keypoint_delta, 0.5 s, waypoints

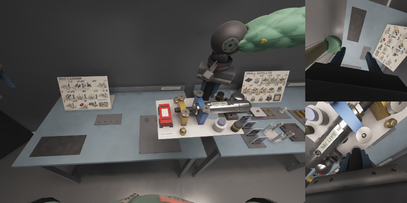R 225 328 363, 6 100 2, -88 4 46, 30. L -635 334 387, 0 100 0, -6 0 100, 62. Base. Head 0 46. Camera 845, 0 72 69, 100 0 0

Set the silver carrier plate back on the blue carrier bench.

R466576644462502499515499470 L500501501 B500500500 E500500
